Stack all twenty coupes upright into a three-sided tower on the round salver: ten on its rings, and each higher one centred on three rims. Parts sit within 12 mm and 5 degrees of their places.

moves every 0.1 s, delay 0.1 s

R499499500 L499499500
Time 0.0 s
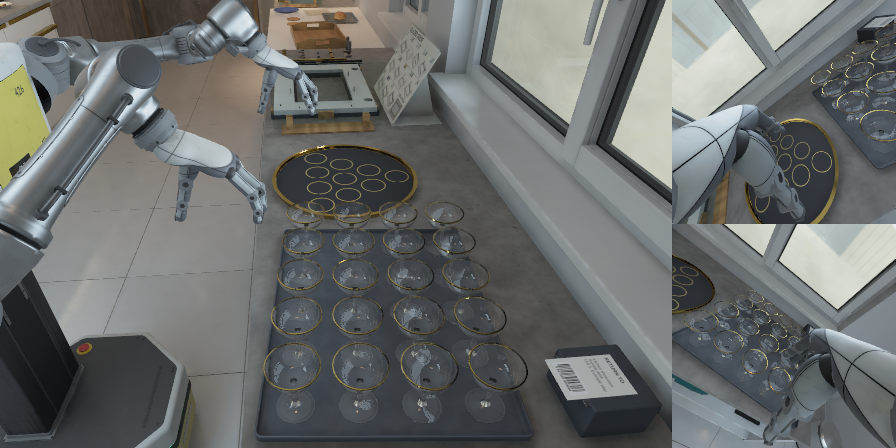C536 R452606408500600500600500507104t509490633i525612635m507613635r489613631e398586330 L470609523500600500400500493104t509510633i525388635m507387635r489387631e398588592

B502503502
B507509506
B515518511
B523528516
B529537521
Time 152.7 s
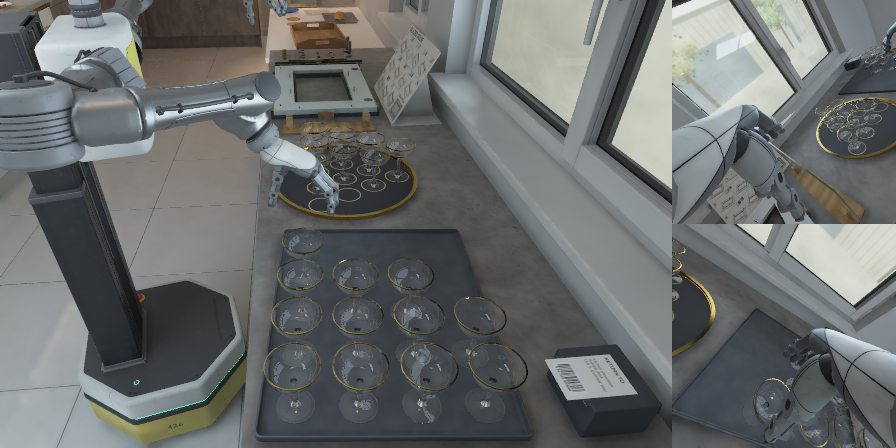C536 R482632453500600501599500490104t509490633i525612635m507613635r489613631e404561389 L444582652529595487413531538104t509510633i525388635m506387635r489387631e328573685

R498523484499498500500
R499522491e500495501
R499521496500499499500
R499520498e510491503
R499516499
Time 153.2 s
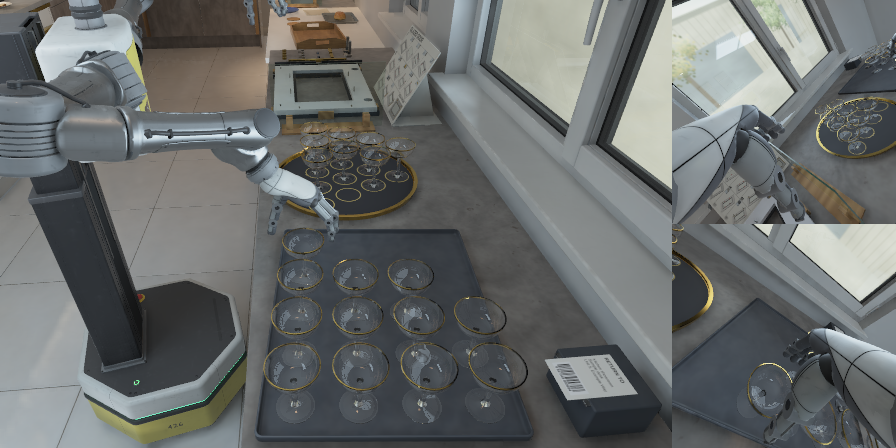C536 R482644447500600500600500493104t509490633i525612635m507613635r489613631e400562388 L444582652529595487413531538104t509510633i525388635m506387635r489387631e328573685

R499514499
R499511499e511493503
R499508499
R499505500
R499504500
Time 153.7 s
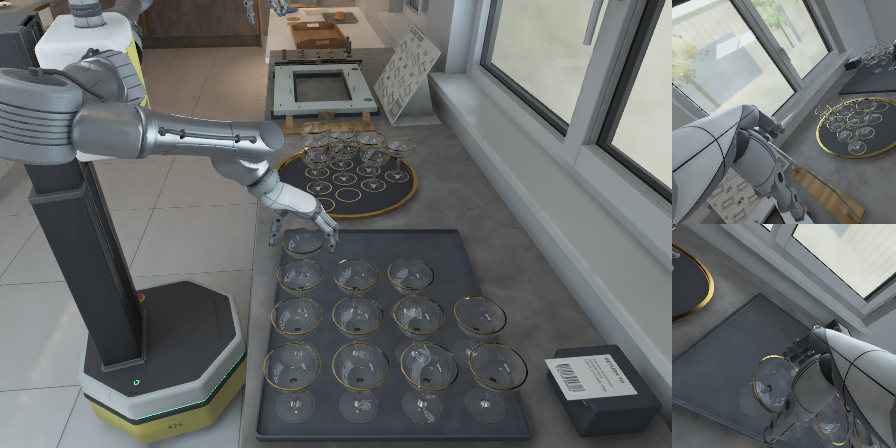C536 R482650446501600500600500493104t509490633i525612635m507613635r489613631e405558389 L444582652529595487413531538104t509510633i525388635m506387635r489387631e328573685

hold
R499500500
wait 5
R499499501
hold
hold
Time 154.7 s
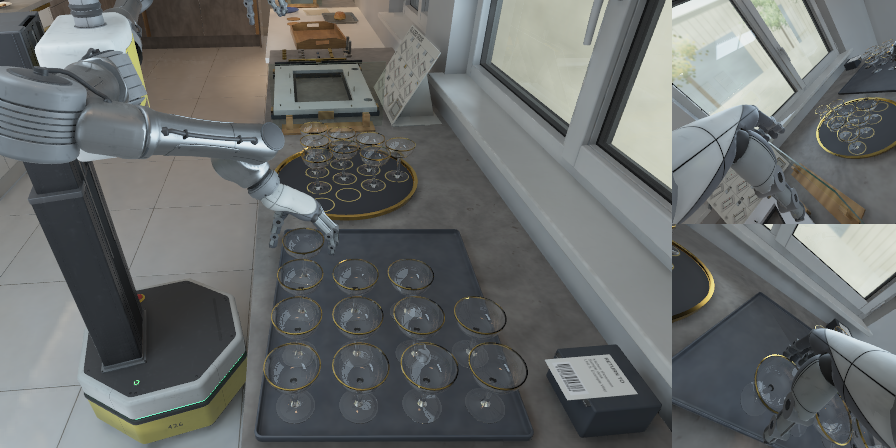C536 R482651446501600500600499493104t509490633i525612635m507613635r489613631e406558390 L444582652529595487413531538104t509510633i525388635m506387635r489387631e328573685

hold
Rt501507501i500494501m500496500r500497500
Rt501508501i500492501m500494500r500495500
Rm500494500r500495500
Rt501505500i500495500m500494500r500495500
Rt501504500i500496500m500494500r500495500
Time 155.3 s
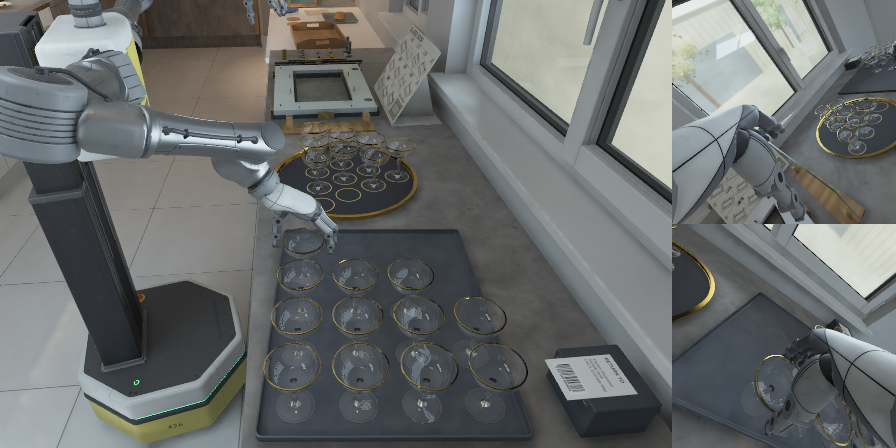C536 R482651447501600500600499493092t510498634i525605636m507607635r489608631e406558390 L444582652529595487413531538104t509510633i525388635m506387635r489387631e328573685

Rt501505500i500496500m500494500r500495500
Rt501505500i500496500m500495500r500495500
Rt501505500i500501500m500495500r500495500
Rt500499500m500495500r500495500
Rt500502500i499498500m500499500r500494500
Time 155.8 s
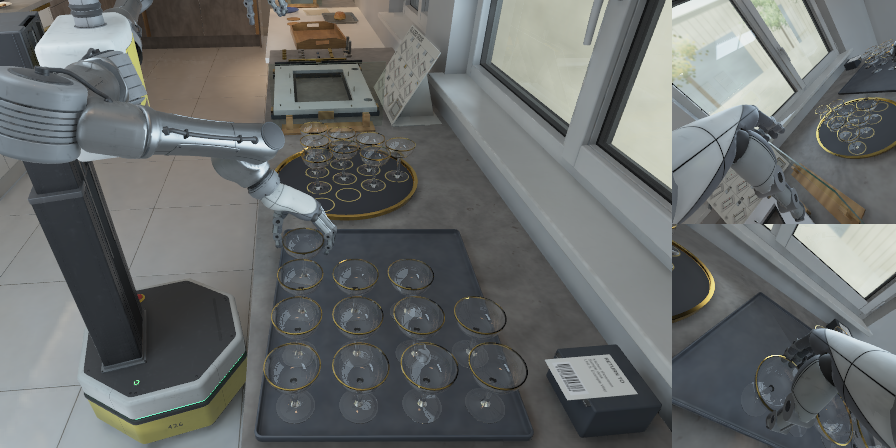C536 R482651447501600500600499493080t511503634i525601635m507599635r489600631e406558390 L444582652529595487413531538104t509510633i525388635m506387635r489387631e328573685

Rt500507500i499495500m500499500
Rt501513500i500493500m500498500
Rt500513501m500497500
Rt500513500i500492501m500494500r500499500
Rt500512500i499491501r500498500
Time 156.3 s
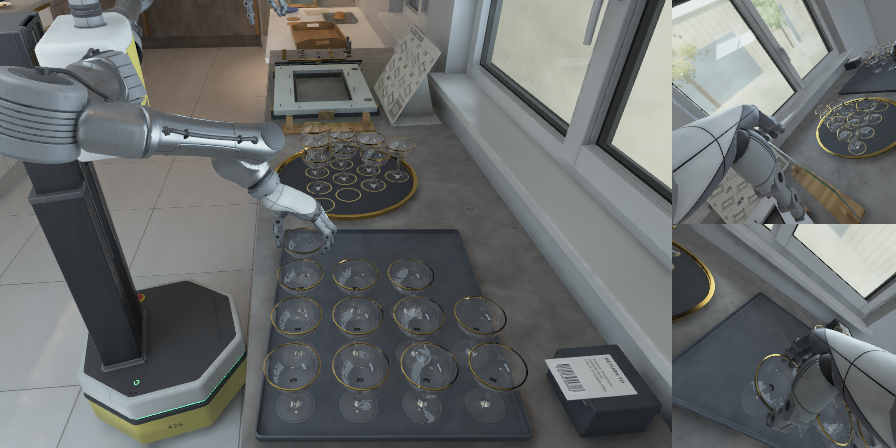C536 R482651447501600500600499493077t511506634i525600635m507599635r489594631e406558390 L444582652529595487413531538104t509510633i525388635m506387635r489387631e328573685

R499498500t500512500
R499496500t500512500
R499492499t500513500
R499487499t500513500
R499482500t500513500
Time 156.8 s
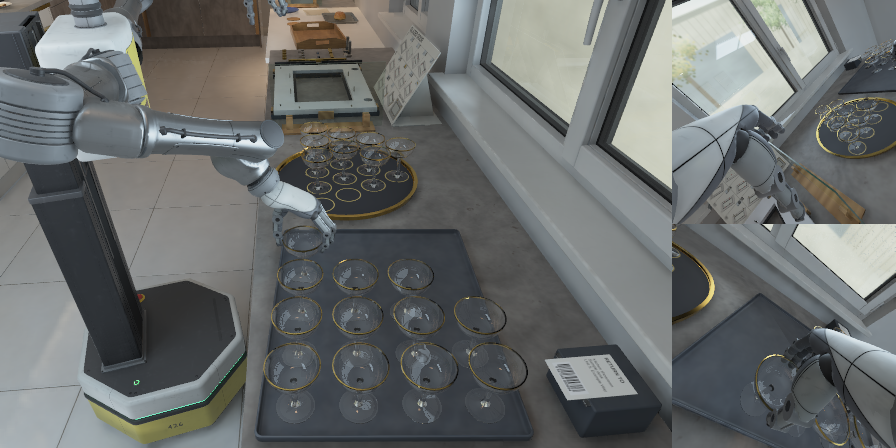C536 R482649446501600500600499493077t511505634i525599635m507598635r489593631e405558390 L444582652529595487413531538104t509510633i525388635m506387635r489387631e328573685

R500478502t500513500
R503477508t500513500
R506477517t500513500
R509481527t500513500
R511487534t500513500
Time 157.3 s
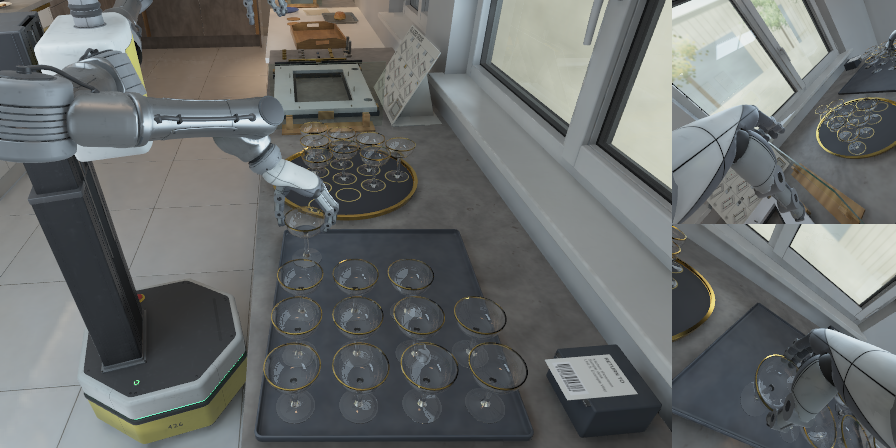C536 R484638451501600500600499493077t511505634i525599635m507598635r489593631e404558389 L444582652529595488413531538104t509510633i525388635m506387635r489387631e328573685

R513492540t500513500
R515495545t500513500
R516497547500500501500t500513500
R516498547t500513500
R516497547t500513500
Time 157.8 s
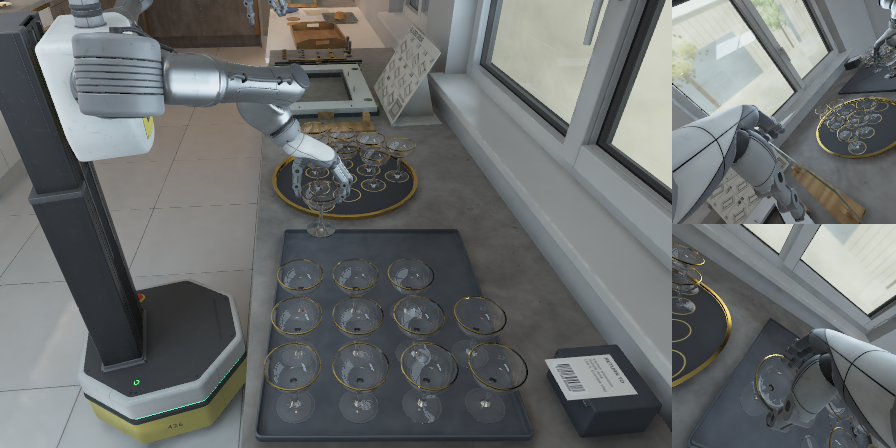C536 R492636473499600500600501493077t511505634i525599635m507598635r489593631e430550401 L444582652529595488413531538104t509510633i525388635m506387635r489387631e328573685

R515495547t500513500
R515495546t500513500
R515497544t500513500
R514500541t500513500
R513500537t500513500
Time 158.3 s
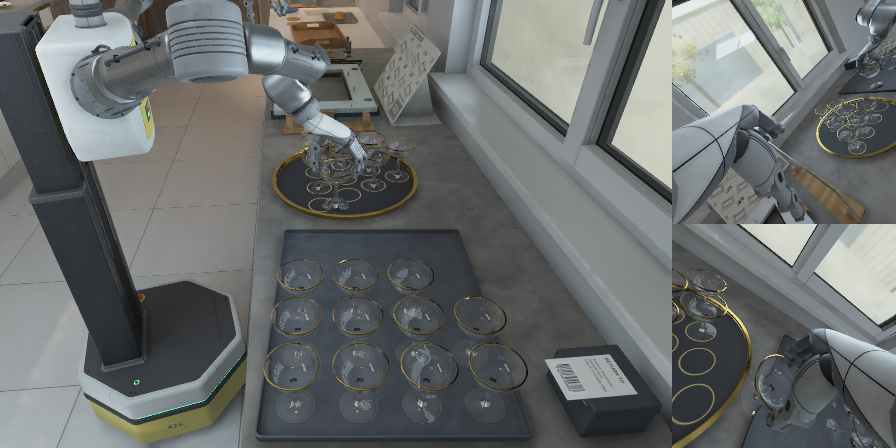C536 R500635498499600500600501493077t511505634i525599635m507598635r489593631e454545421 L444582652529595488413531538104t509510633i525388635m506387635r489387631e327573685

R511501534t500513500e524498537
R510503533t500513500
R508505531t500513500
R507506527t500513500
R505508524t500513500
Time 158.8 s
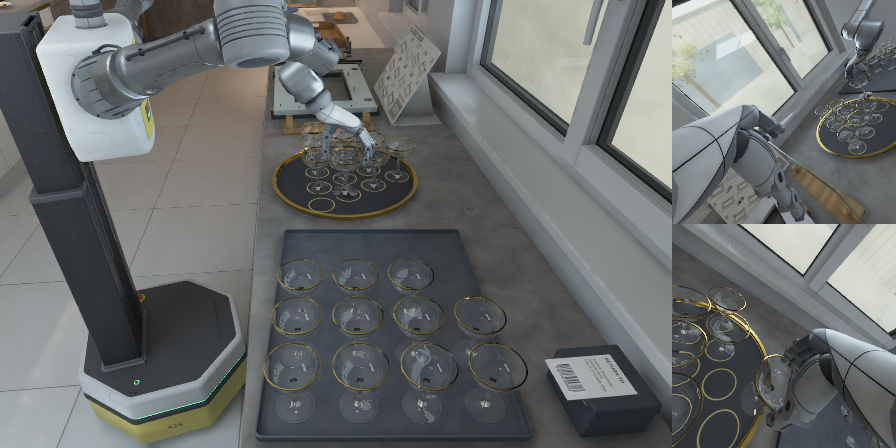C536 R506637515499600500600501493077t511505634i525599635m507598635r489593631e466544440 L444582652529595488413531538104t509510633i525388635m506387635r489387631e327573685

R503510522t500513500
R502510520t499513500
R501508517t499513500
R500508514t499513500
R499508511t499513500
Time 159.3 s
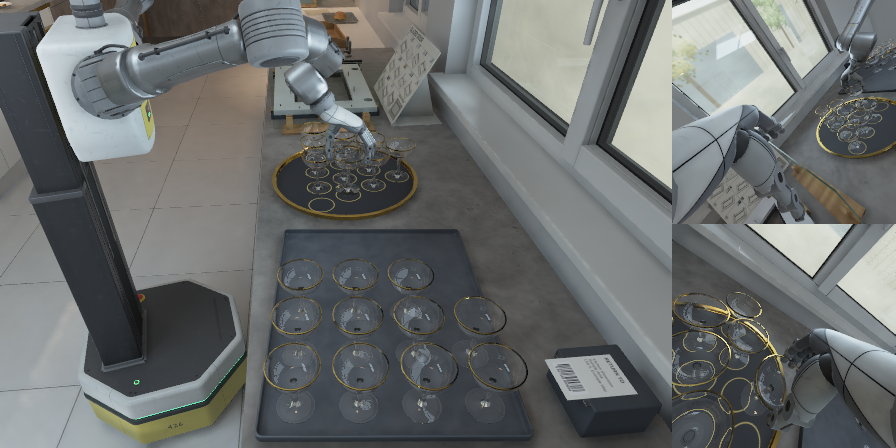C536 R508642527499600500600501493077t511505634i525599635m507598635r489593631e473548452 L444582652529595487413531538104t509510633i525388635m506387635r489387631e327573685

R499507508t499513500
R498506506t499513500
R498504505t499513500
R499502503t499513500
Rt499513500
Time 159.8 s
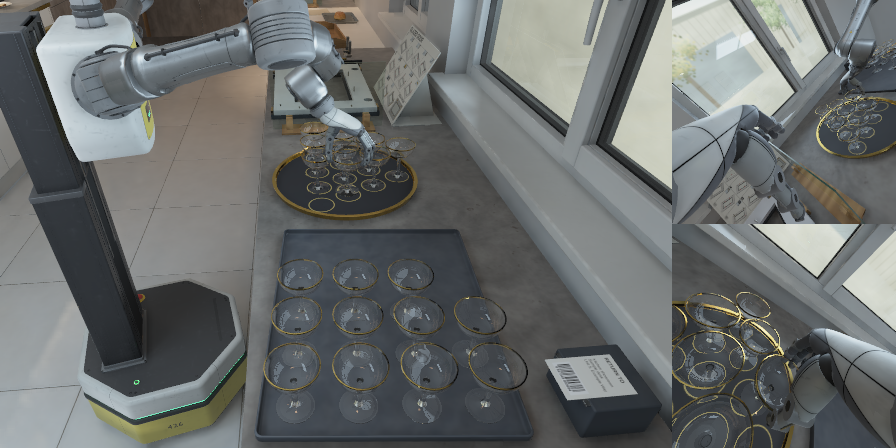C536 R508646531499600500600501493077t511505634i525599635m507598635r489593631e476550457 L444582652529595487413531538104t509510633i525388635m506387635r489387631e327573685

R500500499t499513500
Rt499513500
Rt499513500
Rt499513500
Rt499513500
Rt499513500
R499499498t499513500
Rt499513500
Rt499513500
Rt499513500
Rt499513500
Rt499513500
R500500499t499513500
R500502499t499513500e501499506
R500503500t499513500
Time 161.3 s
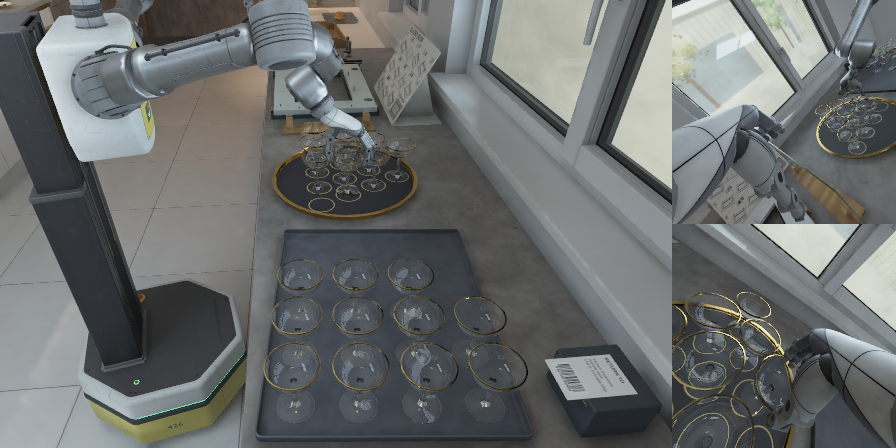C536 R508646531500600500600500493077t511505634i525599635m507598635r489593631e476551458 L444582652529595487413531538104t509510633i525388635m506387635r489387631e327573685

R500503502500500499500t499513500
R499504502t499513500
R499505502t499513500
R500504500t499513500
R500502499t499513500
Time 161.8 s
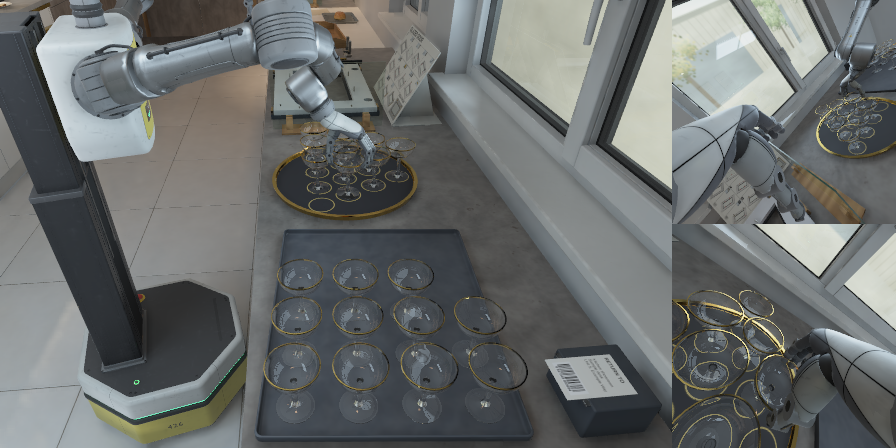C536 R508649532500600500600500493077t511505634i525599635m507598635r489593631e477551460 L444582652529595487413531538104t509510633i525388635m506387635r489387631e327573685

R499501499t499513500
R498501499t498513500
Rt498513500
R499501499t498513500
Rt498513500
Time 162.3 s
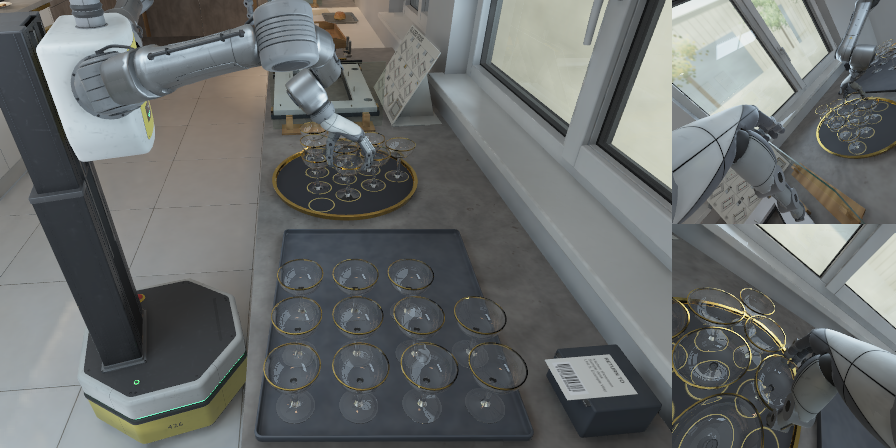C536 R508650532500600500600500493077t511505634i525599635m507598635r489593631e477552461 L444582652529595487413531538104t509510633i525388635m506387635r489387631e327573685

R499501499t498513500
Rt498513500
R500501499t498513500
R500501498t498513500
R499499499t498513500
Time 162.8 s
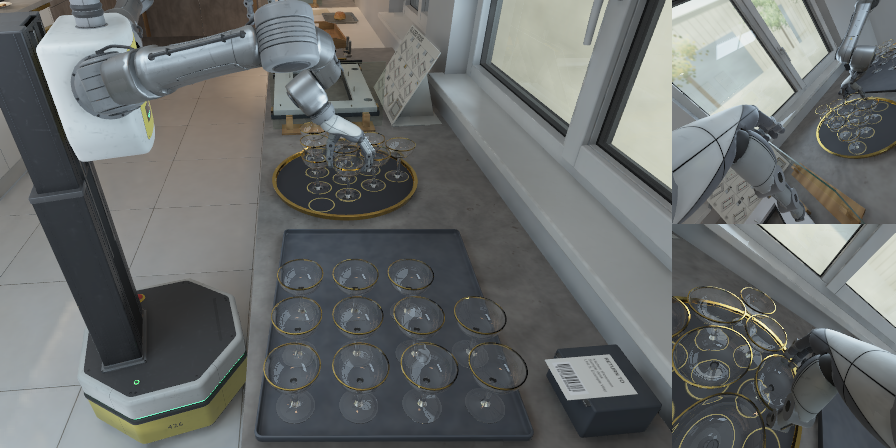C536 R508651532500600500600500493077t511505634i525599635m507598635r489593631e477553461 L444582652529595487413531538104t509510633i525388635m506387635r489387631e327573685

R499499498t498513500
R500499499t498513500
Rt498513500
Rt498513500
Rt498513500
Rt498512500
Rt499506500i500496500m500498500
Rt500499500i500501500m500501500
Rr500501500
Ri500501500m500501500
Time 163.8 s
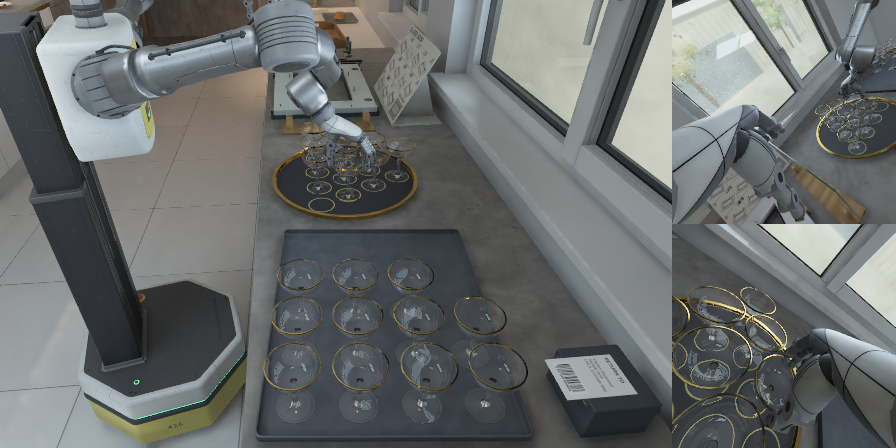C536 R508651532500600500600500493080t511503634i525601635m507599635r489593631e477553461 L444582652529595487413531538104t509510633i525388635m506387635r489387631e327573685

Rt500499500m500501500r500502500
Ri500501500m500502500r500503500
Rt499495500i500505500m500505500r500506500
Rt499492500i499508500m500507500r500511500
Rt499494500i499505500r500511500
R499500498i500501500
Ri500498500r500502500
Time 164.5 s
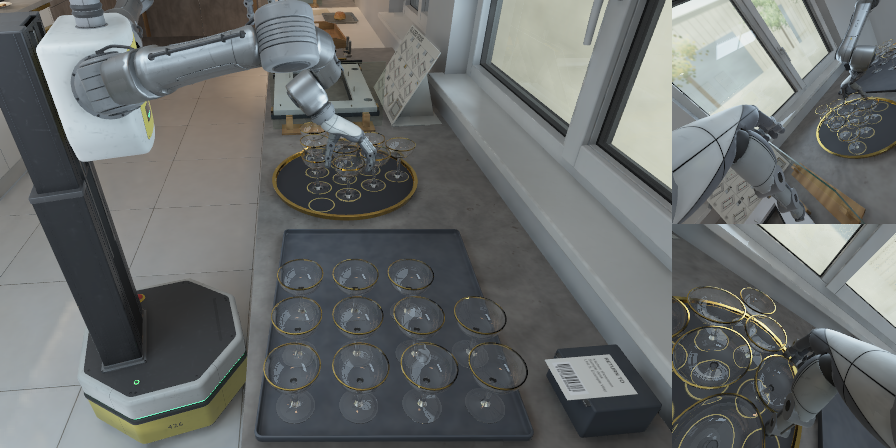C536 R508651532500600500600500493096t510495634i525608635m507606635r489605631e477553461 L444582652529595487413531538104t509510633i525388635m506387635r489387631e327573685

hold
R499498499
R499497499
R499495498
R500493498
R500490499
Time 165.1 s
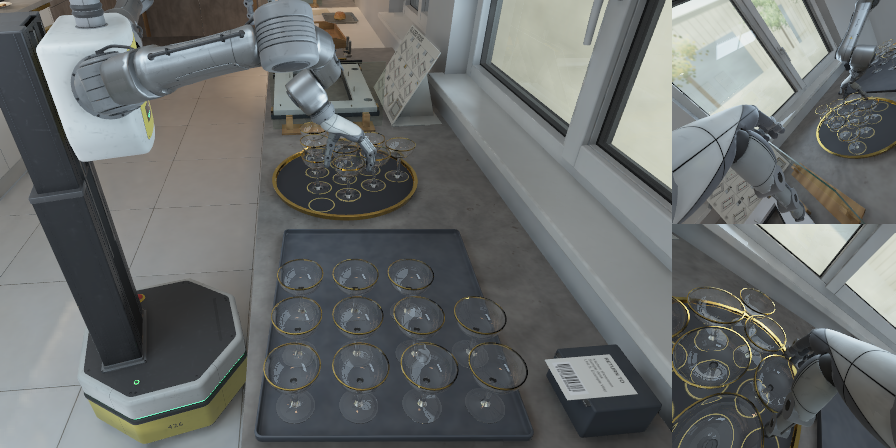C536 R508650532500600500600500493095t510495634i525606635m507607635r489607631e477552460 L444582652529595487413531538104t509510633i525388635m506387635r489387631e327573685

R499487499
R498485499500500501500
R500484498
R501485496
R500488494
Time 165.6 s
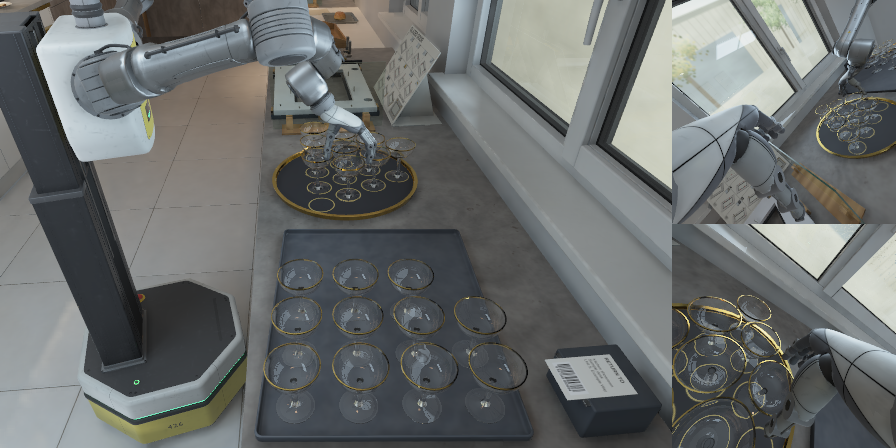C536 R508644532500600500600500493095t510495634i525606635m507607635r489607631e476549458 L444582652529595487413531538104t509510633i525388635m506387635r489387631e327573685

R500491494
R500493496
hold
R499498499
hold
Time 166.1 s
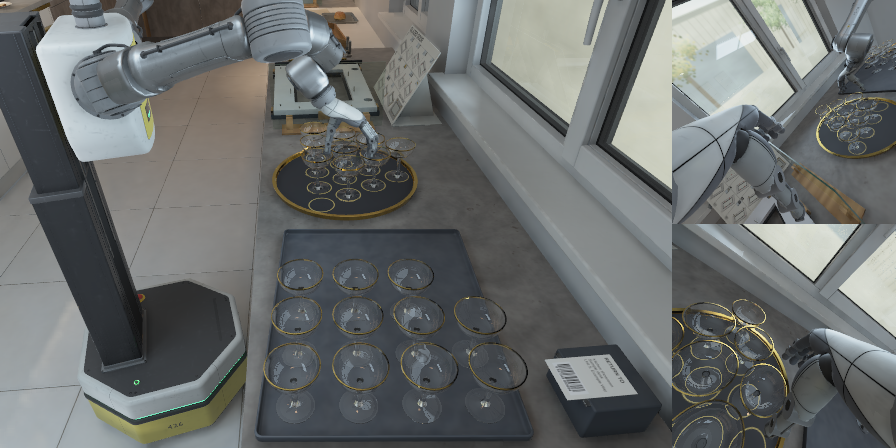C536 R508639530499600500600501493095t510495634i525606635m507607635r489607631e474546456 L444582652529595487413531538104t509510633i525388635m506387635r489387631e327573685

hold
R500499498
R500498495500501500500t499497500i500504500m500504500r500504500
R501497491t499495499i500505500m500506500r500506500
R503495485500502500500i500504499
R505493479500503500500
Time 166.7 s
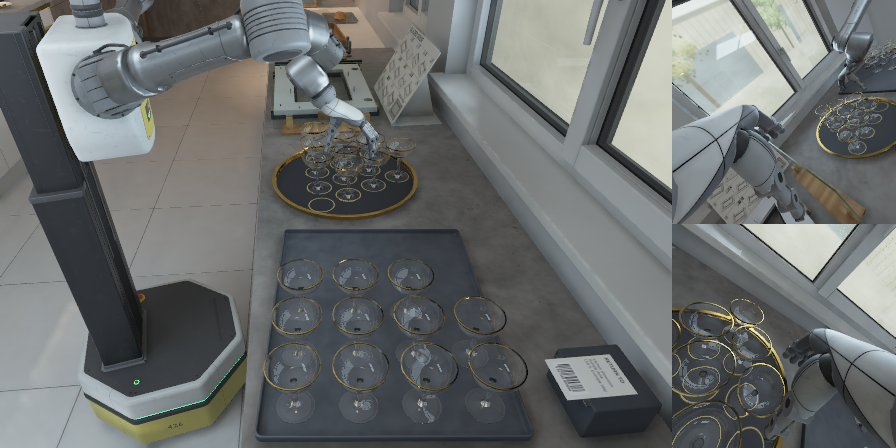C536 R509639529499600500600501492103t509492633i525611635m507611635r489611631e474546455 L444582652529595487413531538104t509510633i525388635m506387635r489387631e327573685

R507491472500504500500t500499500
R508489465500505500500
R509488458500506500500e484495470
R510487454500507500500
R511487452500507500500
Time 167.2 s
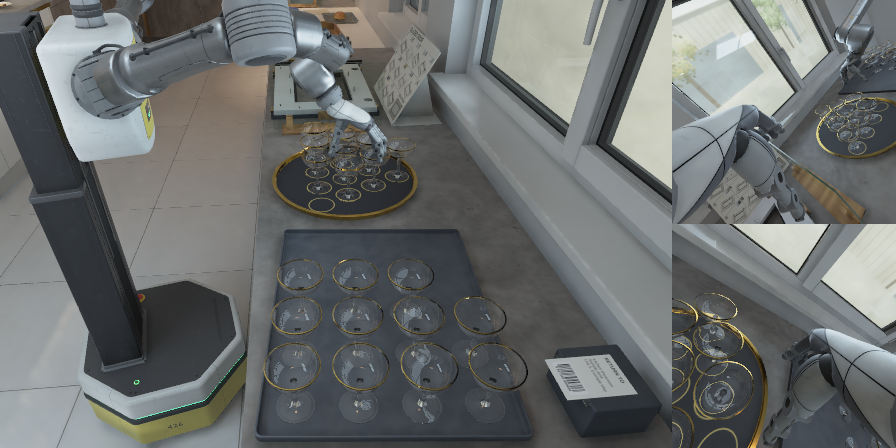C536 R513634514499600500599500485104t509490633i525608636m507613635r489613631e468544442 L444582652529595487413531538104t509510633i525388635m506387635r489387631e327573685

R511488451500507500500
R511493449500507500500
R512496449500508500500e480502472
R512498448500508500500
R513497448499508499500
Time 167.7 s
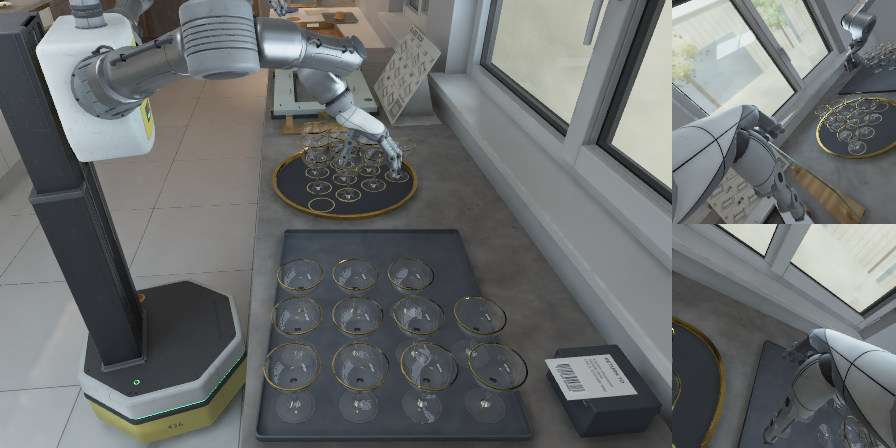C536 R519630488499600500596501472104t509490633i525608636m507613635r489613631e456545424 L444582652529595487413531538104t509510633i525388635m506387635r489387631e327573685

R512498448499507499500
R513498449500507500500
R513498448500508500500
R513498449499508500500e486503487
R511498451499507499500
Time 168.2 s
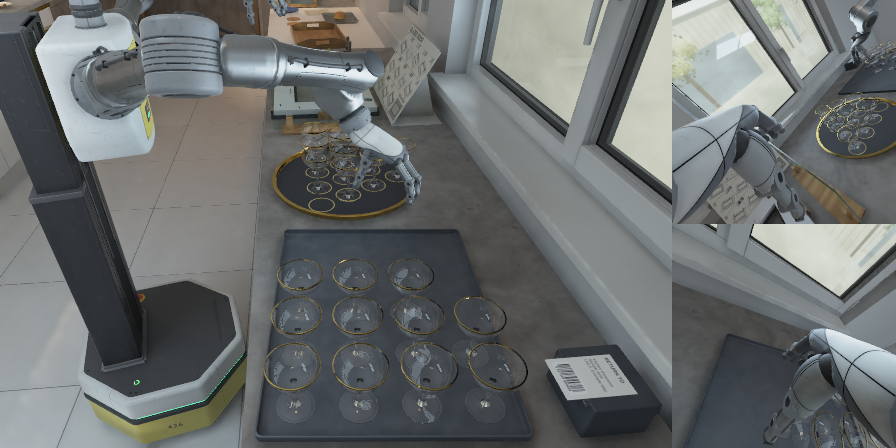C536 R526629461499600500591501459104t509490633i525608636m507613635r489613631e446548412 L444582652529595487413531538104t509510633i525388635m506387635r489387631e327573685

R511498454500507499500
R510499456500507499500
R510501458500507500500
R510504461499506500500
R510507465499505499500
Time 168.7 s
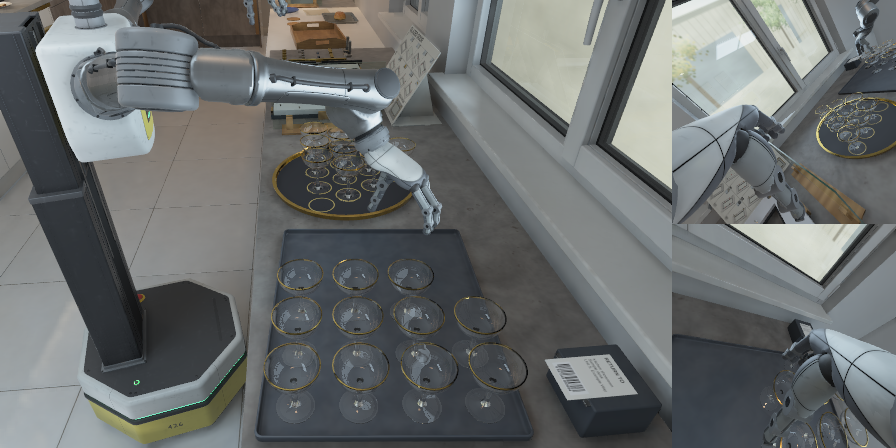C536 R532629438499600500585501448104t509490633i525608636m507613635r489613631e440550406 L444582652529595487413531538104t509510633i525388635m506387635r489387631e327573685

R508512471500505499500
R505517477500504499500e506503503
R502521484
R501522490499501499500
R499522495
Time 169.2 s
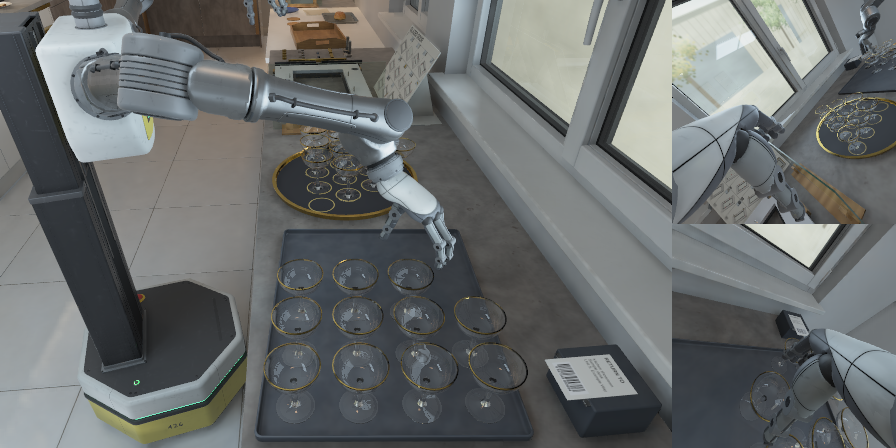C536 R536637423500600500581500442104t509490633i525608636m507613635r489613631e441552406 L444582652529595487413531538104t509510633i525388635m506387635r489387631e328573685

R498520498
R498517500
R498515500
R499512500
R499509500
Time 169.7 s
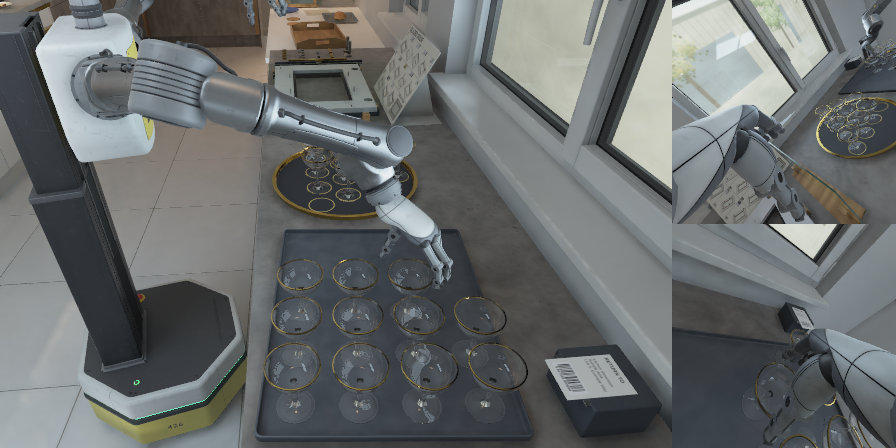C536 R536647422500600499581500441104t509490633i525608636m507613635r489613631e444555408 L444582652529595488413531538104t509510633i525388635m506387635r489387631e327573685

R500505500
R499503500
R499501500
R499500500
hold
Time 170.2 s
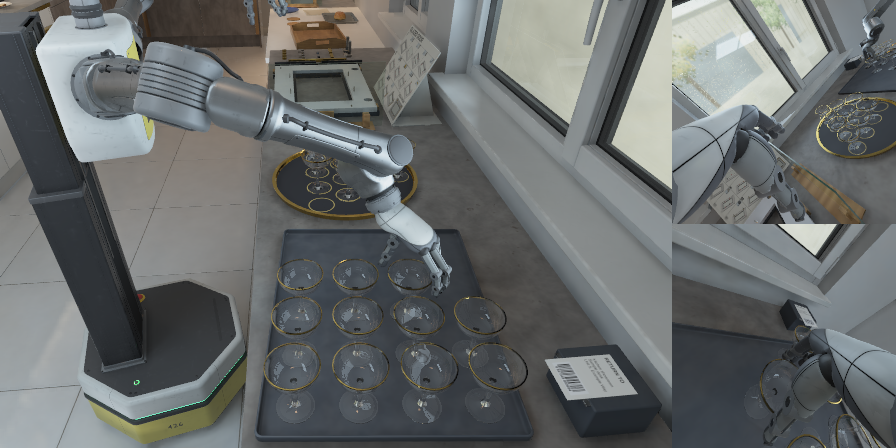C536 R536651422500600500581500441104t509490633i525608636m507613635r489613631e445556408 L444582652529595487413531538104t509510633i525388635m506387635r489387631e327573685

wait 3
R499499501
hold
R498498501
hold
R499499500
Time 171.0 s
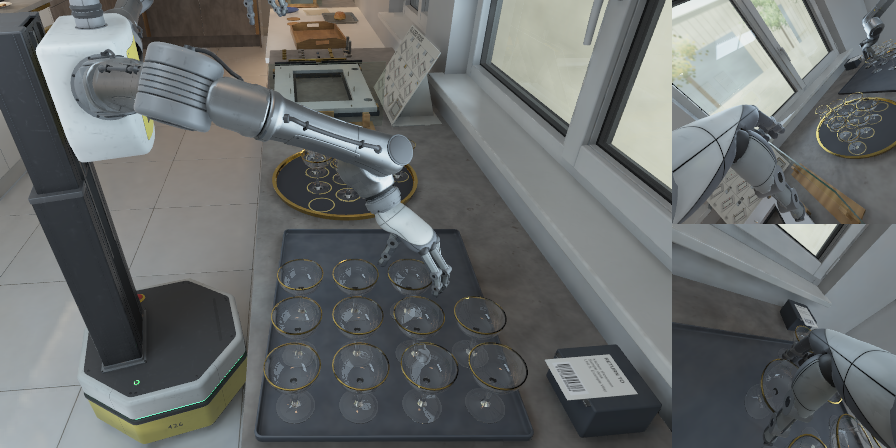C536 R536651422500600500581500441104t509490633i525608636m507613635r489613631e445556408 L444582652529595487413531538104t509510633i525388635m506387635r489387631e327573685

Rt500503501i500503499m500498500r500498500
Rt501506501i500500499m500495500r500495500
Ri500500499
Rt501504500m500495500r500495500
Rt501503500i501504498m500495500r500495500
Rt501503500m500495500r500495500
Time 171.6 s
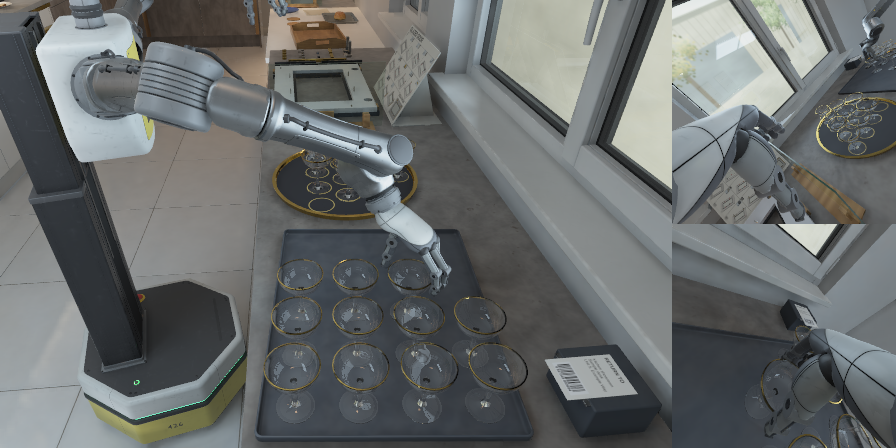C536 R536651422500600500581500441093t510496634i524603637m507607635r489608631e445556408 L444582652529595487413531538104t509510633i525388635m506387635r489387631e327573685

Rt501503500i501509498m500495500r500495500
Rt501503500m500495500r500495500
Rt501503500i500507498m500495500r500495500
Rt501503500m500495500r500495500
Rt499500500m500499500r500502500
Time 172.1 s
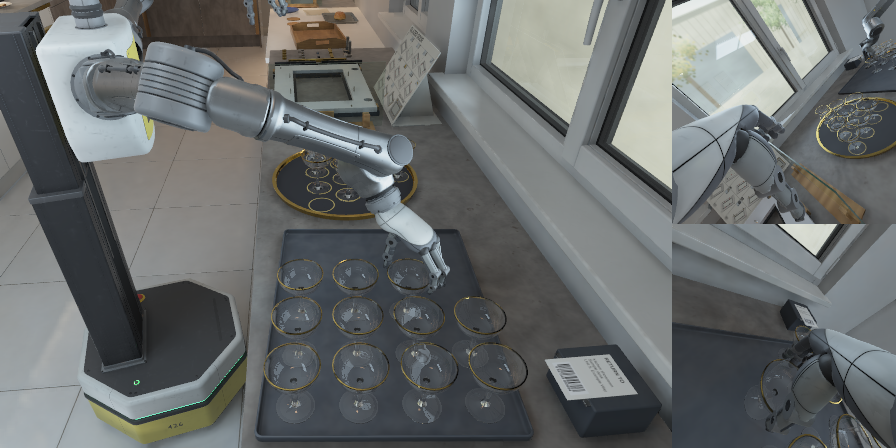C536 R536651422500600500581500441087t510501634i525610636m507600635r489599631e445556408 L444582652529595487413531538104t509510633i525388635m506387635r489387631e327573685

Rt500505501i500498501
Rt500510501i500495502m500498500
Rt500512501i500495502m500497500
Rt500509500m500495500
Rt499506500m500493500
Rt499506500i500499501r500499500
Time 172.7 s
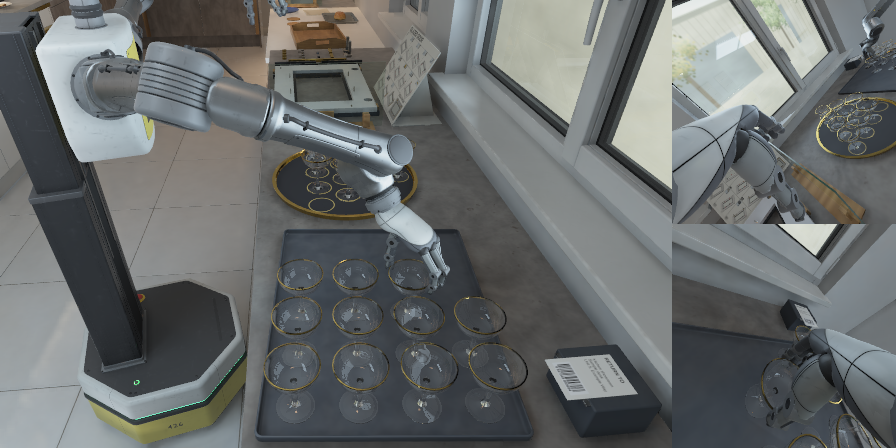C536 R536651422500600500581500441081t511506635i525605637m507601635r489601631e445556408 L444582652529595487413531538104t509510633i525388635m506387635r489387631e327573685

Rt499506500m500492500
Rt499507500
Rt499507500r500499500
Rt499507500
Rt499507500
Rt499507500
Rt499508500
Rt499508500
Rt498507500
Rt498507500i500500499
Rt498507500
Rt498508500
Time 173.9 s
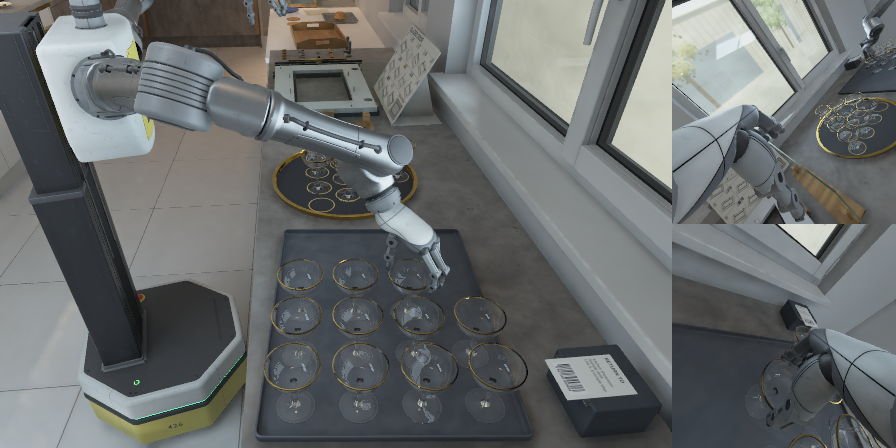C536 R536651422500600499581499441080t511505634i525603638m507600636r489600631e445556408 L444582652529595487413531538104t509510633i525388635m506387635r489387631e327573685

Rt498509500i500502499
R499498500t498509500
R499496500t498509500
R499494500t498509500
R499490501t498509500
R499485501t498509500
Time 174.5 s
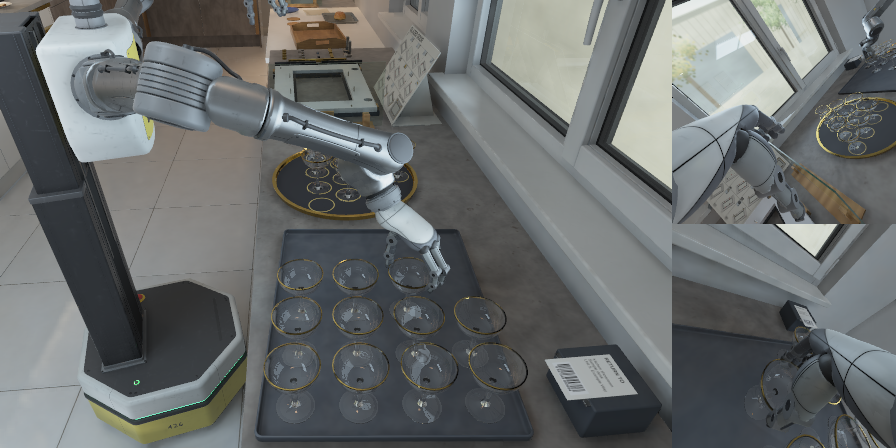C536 R536649422500600499581500441080t511505634i525602638m507600636r489600631e445556408 L444582652529595487413531538104t509510633i525388635m506387635r489387631e327573685

R498480502t498509500
R496477505t498509500
R492476513t498509500
R487477521t497509500
R482482529t497509500e497491501
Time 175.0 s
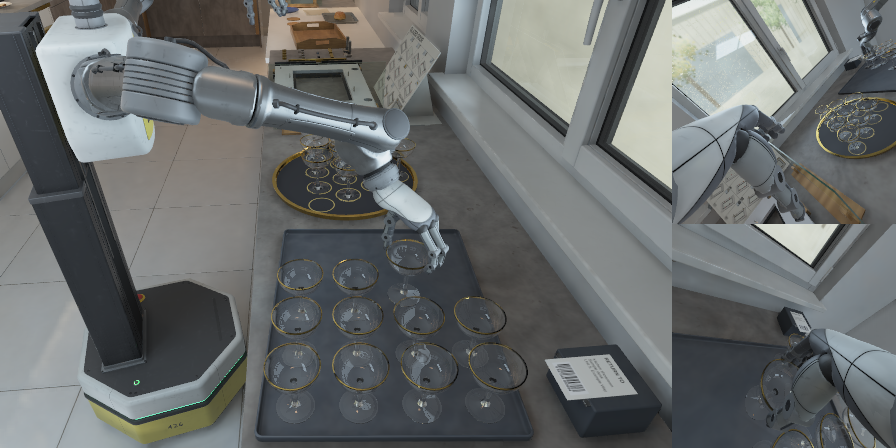C536 R534639426501600500581499441080t511505634i525602638m507600636r489600631e441554406 L444582652529595488413531538104t509510633i525388635m506387635r489387631e327573685

R479489535500499501500t497509500
R477494540t497509500
R475497542t497509500
R474498543501499501500t497509500
R474498543t497509500
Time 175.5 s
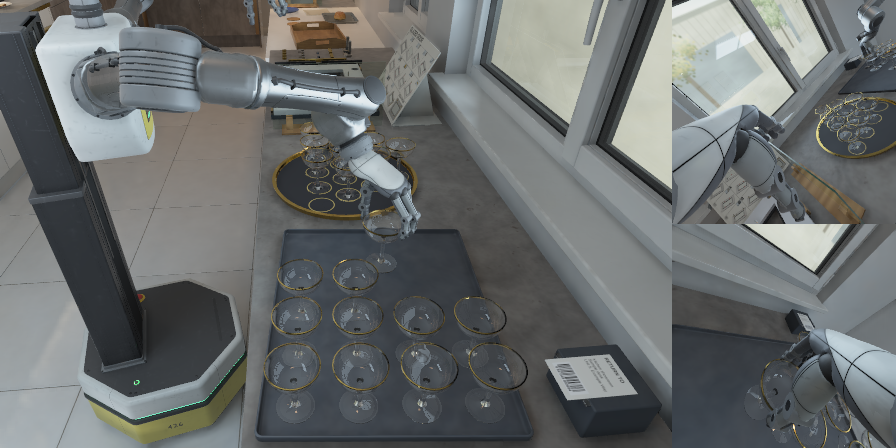C536 R523635445500600500581499442080t511505634i525602638m507600636r489600631e440550407 L444582652529595487413531538104t509510633i525388635m506387635r489387631e327573685

R474499544500499501500t497509500e515492514
R474500544500499501500t497509500
R474500545t497509500
R473500544500499501500t497509500
R473500542t497509500e521493524
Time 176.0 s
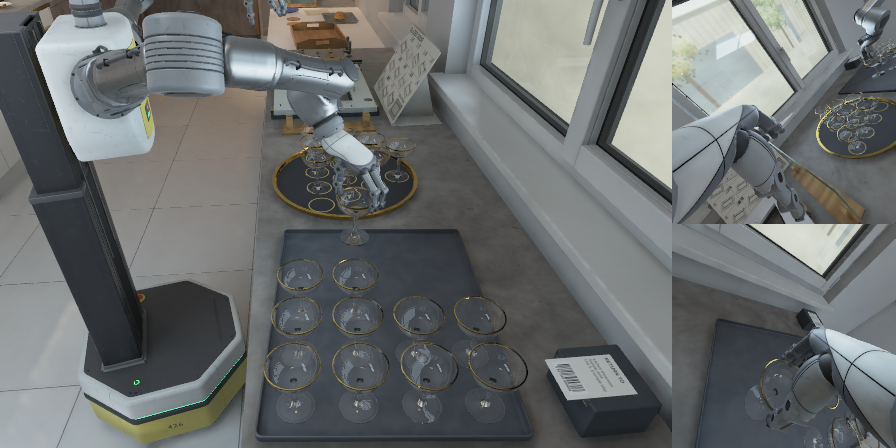C536 R510635468500600500582500443080t511505634i525602638m507600636r489600631e447547413 L444582652529595487413531538104t509510633i525388635m506387635r489387631e327573685

R474499542500498500500t497509500
R475498541t496509500i501503499
R475498540501499501500t496509500
R476499537t496509500e522494532
R478500535t496509500
